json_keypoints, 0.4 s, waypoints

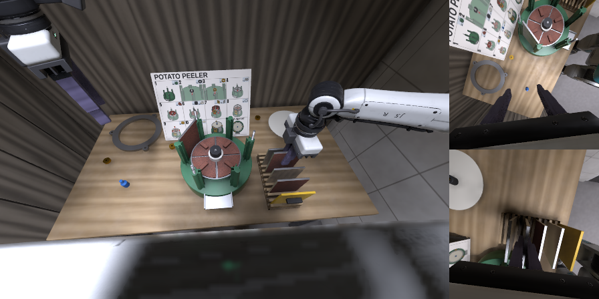R 399 -233 133, 0 0 -100, -100 -2 0, 7. L 451 293 345, 0 0 -100, -86 -51 0, 70. Base. Head -3 56. Camera 141 -4 600, 56 -3 -83, -5 -100 0
{"right": {"points": [399.3, -233.0, 252.6, 412.6, -232.4, 132.6, 385.8, -233.1, 132.6]}, "left": {"points": [450.5, 292.6, 464.8, 412.0, 269.9, 344.7, 489.2, 315.9, 344.9]}, "base": [0.0, 0.0, 0.000], "head": [-0.052, 0.977]}

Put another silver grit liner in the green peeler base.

{"right": {"points": [402.6, -231.2, 404.9, 412.5, -230.7, 284.9, 392.5, -231.2, 284.9]}, "left": {"points": [450.3, 292.7, 464.8, 411.8, 270.0, 344.7, 489.0, 315.9, 344.9]}, "base": [-0.1, 0.0, 0.000], "head": [-0.050, 0.976]}
